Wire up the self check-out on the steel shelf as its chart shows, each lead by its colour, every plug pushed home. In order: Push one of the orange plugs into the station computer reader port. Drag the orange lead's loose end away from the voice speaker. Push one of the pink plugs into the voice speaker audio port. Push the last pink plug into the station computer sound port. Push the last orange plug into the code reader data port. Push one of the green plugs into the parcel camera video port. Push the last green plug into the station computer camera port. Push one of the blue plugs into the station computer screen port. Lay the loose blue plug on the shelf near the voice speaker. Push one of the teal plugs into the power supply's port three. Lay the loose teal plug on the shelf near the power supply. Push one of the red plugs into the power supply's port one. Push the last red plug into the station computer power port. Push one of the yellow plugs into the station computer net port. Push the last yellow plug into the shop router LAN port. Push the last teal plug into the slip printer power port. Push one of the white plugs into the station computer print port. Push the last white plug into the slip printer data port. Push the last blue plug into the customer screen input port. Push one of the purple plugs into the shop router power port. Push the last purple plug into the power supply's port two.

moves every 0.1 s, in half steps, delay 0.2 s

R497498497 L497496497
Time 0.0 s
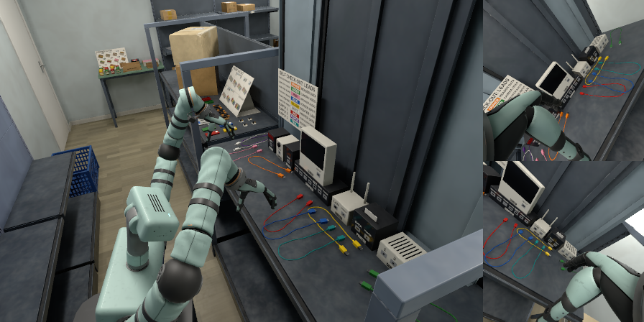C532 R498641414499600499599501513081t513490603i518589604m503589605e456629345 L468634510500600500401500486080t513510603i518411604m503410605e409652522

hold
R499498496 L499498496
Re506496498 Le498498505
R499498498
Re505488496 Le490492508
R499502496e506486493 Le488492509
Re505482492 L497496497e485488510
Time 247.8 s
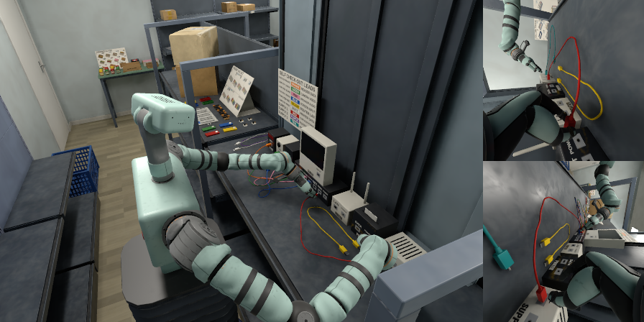C532 R594696413560577523464500593013t513521604i513558605m505537562e519667342 L561699493561576523464501593005t513473604i513449605m505462553e462676534

L503510503498504505500
L511522506495506508500
L518526508495506508500
L523526509495506508500
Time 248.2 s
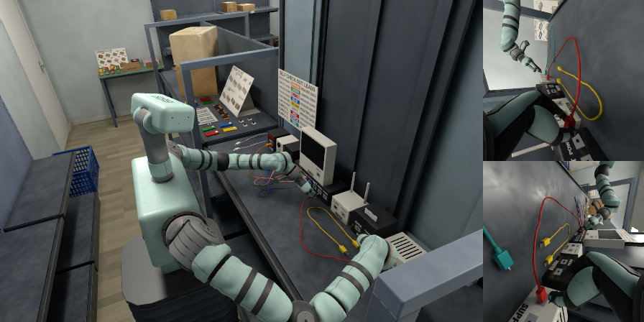C532 R594696413560577523464500593013t513521604i513558605m505537562e519667342 L562701494559578521466501594005t513473604i513449605m505462553e464675533

L518516508498504505500
L513504506t500493498i501507498
L504498505t500494498i501506498
L499496503500500500500
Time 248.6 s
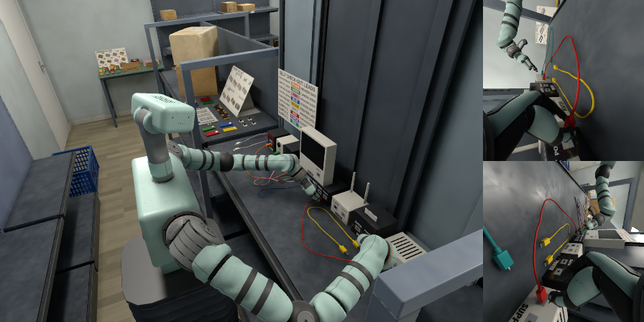C532 R594696414560577523464500593013t513521604i513558605m505537562e519667342 L567706495556581516469502595005t513473604i513449605m505462553e468674530

hold
hold
L501496502
L503496503
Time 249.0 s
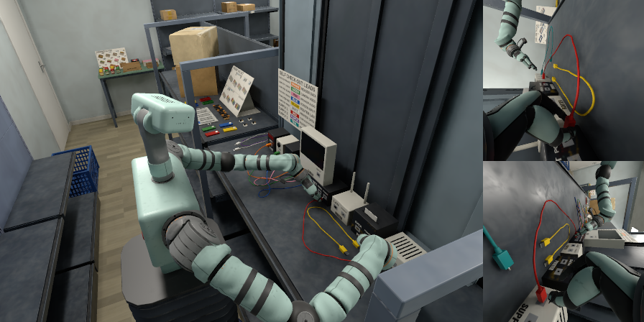C532 R594696413560577523464500593013t513521604i513558605m505537562e519667342 L567706496556582516469502595005t513473604i513449605m505462553e468674529

L508496505
L511496506
L508496503
L505498502
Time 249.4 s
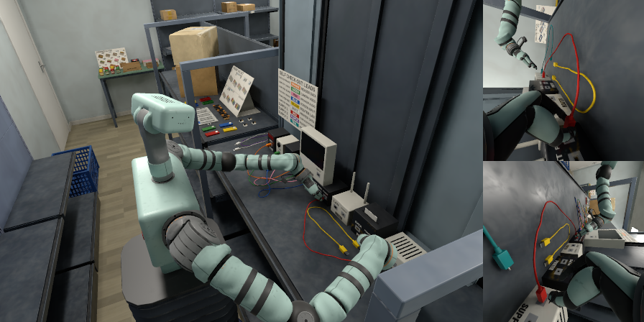C532 R594696414560577523464500593013t513521604i513558605m505537562e519667342 L569706497555582516469502595005t513473604i513449605m505462553e470673528

L503498503t499493498i501508498
Lt499491498i501509498
L501498504t499490497i502511497m500500499
Lt499488497i502513496
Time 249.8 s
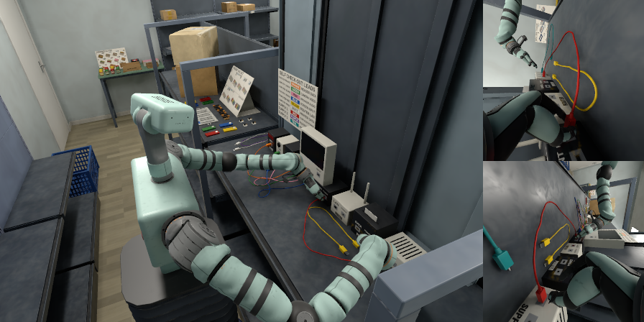C532 R594696413560577523464500593013t513521604i513558605m505537562e519667342 L570706497555582516469502595004t514473604i513449605m505462553e471673527

Lt499487496i503515495
Lt499483494i503518493
L505498507t500477490i504523489
L510498509500502500500i503524488
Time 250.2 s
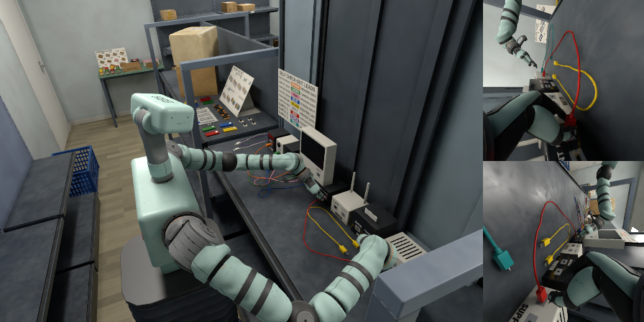C532 R594696413560577523464500593013t513521604i513558605m505537562e519667342 L570706497555582516469502595004t515472604i515450605m505462552e471673527

L513498512t500475489i503525487
L516498513500502500500
L512500510t500476490
L508498510501500497500i504525488
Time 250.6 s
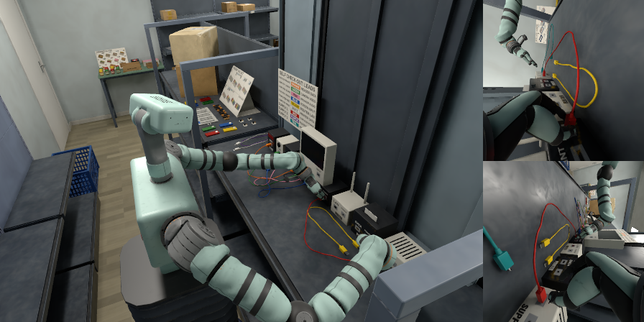C532 R593696413560577523464500593013t513521604i513558605m505537562e520667342 L572706498555582515471502596003t515471604i514450605m505462552e473671526

hold
hold
L505500507t500482493i503520492
L502498506t500494498i501507498
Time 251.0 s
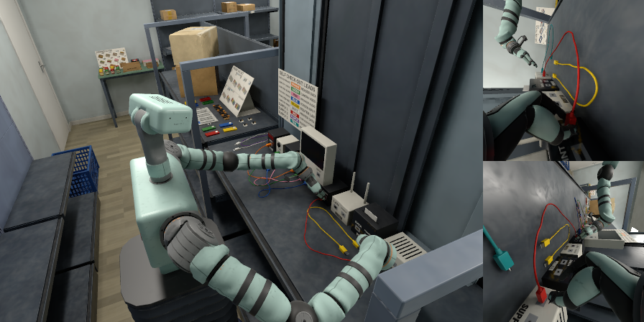C532 R593696413560577523464500593013t513521604i513558605m505537562e520667342 L572706498556581515471502596002t516471604i514449605m505462552e473671526

L500498506t500501500i501500500
Lt500502500i501499500
Lt499502500i500499499
Lt499503500i500499499
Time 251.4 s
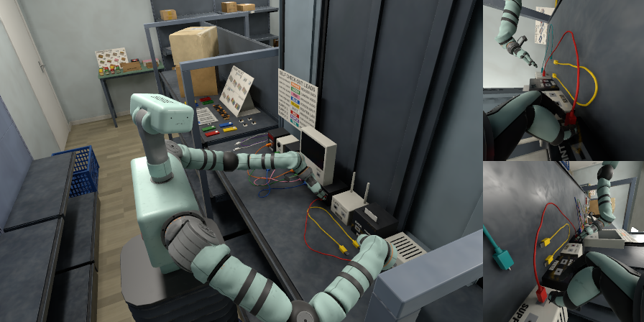C532 R594696413560577523464500593013t513521604i513558605m505537562e520667342 L572706498556581515471502596005t516472604i514447606m505462552e472672526

Lt499505500i500496499m500500502
Lt498505501i499496500m500501505
L491494499i499496500m500501507
L488490496t498503500i499499500m500501506
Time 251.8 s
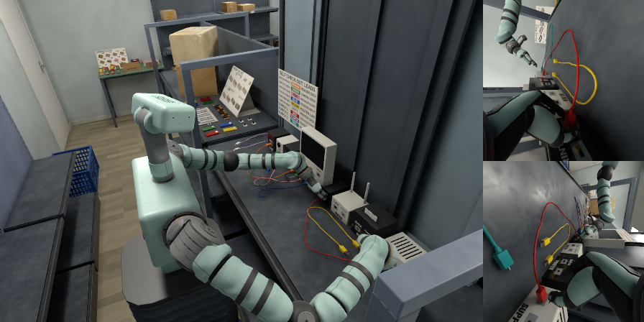C532 R594696414560577523464500593013t513521604i513558605m505537562e519667341 L572706499556581516471502596011t515477604i514443605m505463554e472672526

L481484494m500500505
L476478492500498500500t499501500m500500503
L467466487501494497500
L461458483505492496500m500500501
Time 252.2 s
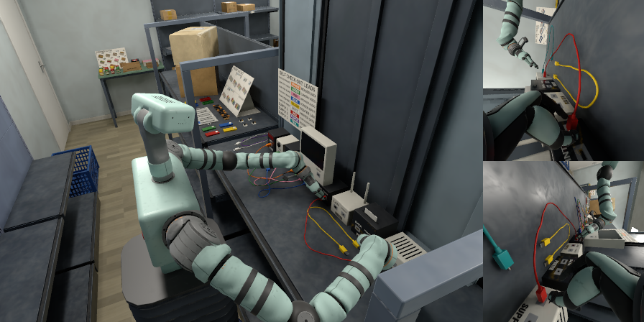C532 R594696414560577523464500593013t513521604i513558605m505537562e519667342 L569703497556581516470502595014t514479604i513442605m505464561e470672529

L466462485505492496500t499500500
L474472488501494497500
L485484495499496498500
hold
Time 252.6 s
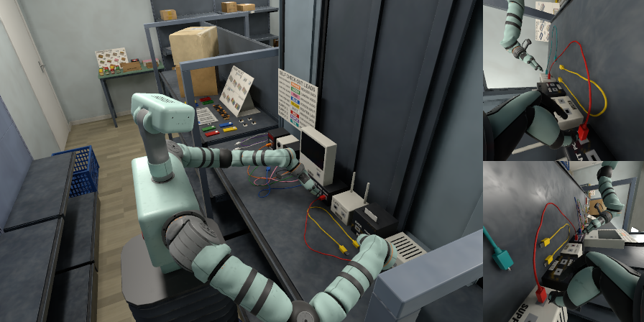C532 R594696413560577523464500593013t513521604i513558605m505537562e519667342 L562696494557579522465500594014t513480604i513442605m505464562e466672534

hold
hold
B500501500
B500510500
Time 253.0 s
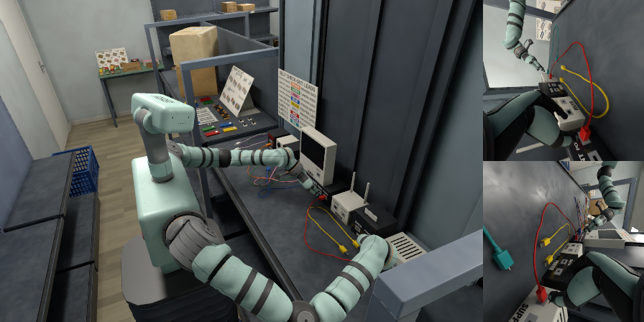C532 R594696414560577523464500593013t513521604i513558605m505537562e519667342 L562695494557579522464501593014t513480604i513442605m505464562e465672535

B499524500
B498535500
B498537500
B499528500
